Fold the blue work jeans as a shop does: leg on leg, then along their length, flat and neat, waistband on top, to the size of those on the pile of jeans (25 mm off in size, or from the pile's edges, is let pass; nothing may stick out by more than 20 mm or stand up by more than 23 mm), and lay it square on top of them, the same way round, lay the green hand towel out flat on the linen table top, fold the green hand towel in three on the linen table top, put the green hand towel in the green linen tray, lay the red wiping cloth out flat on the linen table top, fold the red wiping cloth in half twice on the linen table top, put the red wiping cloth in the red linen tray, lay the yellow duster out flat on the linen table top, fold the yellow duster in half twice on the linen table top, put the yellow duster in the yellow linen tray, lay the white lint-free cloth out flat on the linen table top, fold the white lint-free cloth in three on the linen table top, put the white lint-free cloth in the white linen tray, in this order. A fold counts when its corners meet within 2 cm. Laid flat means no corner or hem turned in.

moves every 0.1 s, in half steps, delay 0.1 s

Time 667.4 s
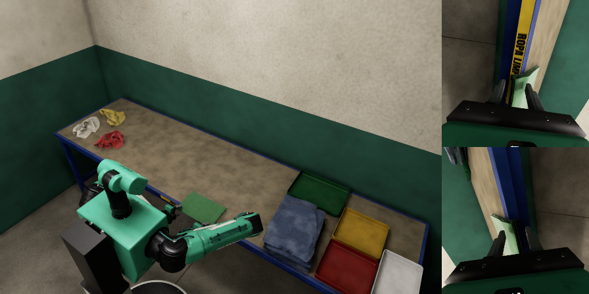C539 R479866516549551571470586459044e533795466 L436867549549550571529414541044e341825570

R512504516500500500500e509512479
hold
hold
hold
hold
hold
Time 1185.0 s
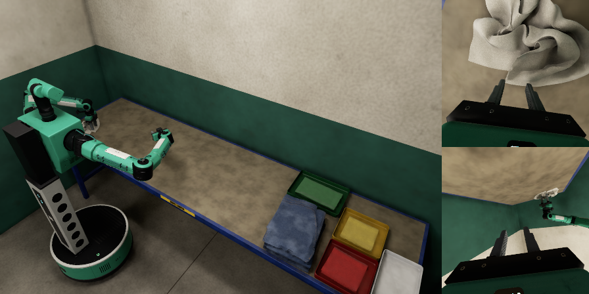C539 R386807670448531579417500445036e396772537 L241861756500600500512500599045e153780737

hold
R498500501 L498500501
hold
hold
hold
L499514498
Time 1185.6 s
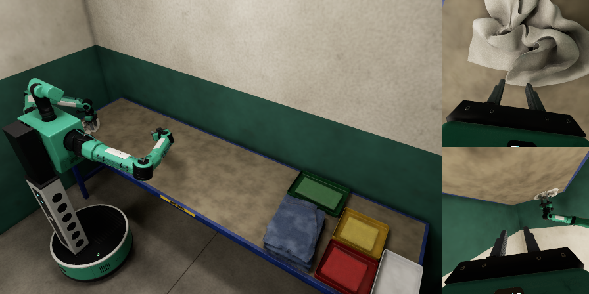C539 R386808670447531579417500445036e397772537 L241861756500600500512500599045e153780737

L499528498e512504506
L499526498
L500514500
L499508498
L499506498
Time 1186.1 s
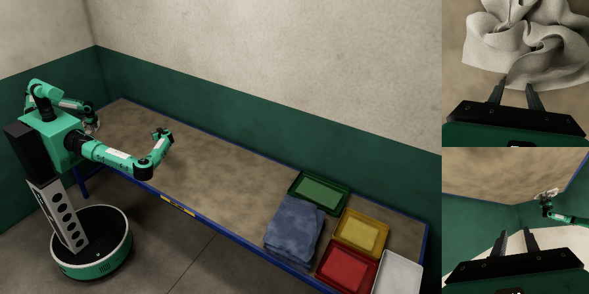C539 R386808670447531579417500445036e397773537 L241866756500600500512500599045e154781738

L499504498
L500504500
hold
L497500500
hold
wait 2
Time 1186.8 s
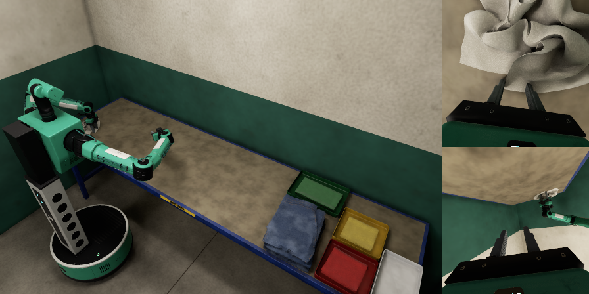C539 R386808670447531579417500445036e397773537 L241867756500600500512500599045e155781738

L499502498
L499504498
hold
hold
hold
L497504500500500500495
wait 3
L499504498500500500495
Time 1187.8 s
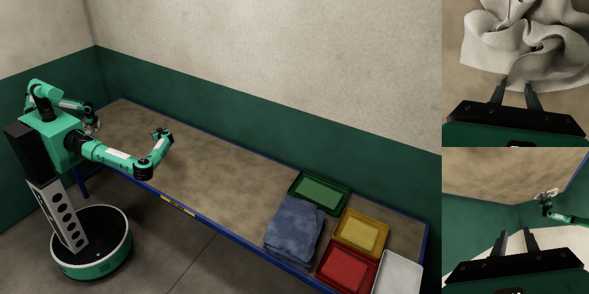C539 R386808670447531579417500445036e397773537 L241867756500600500512500599041e155781738

hold
L497504500500500500494
hold
L497504500500500500495
hold
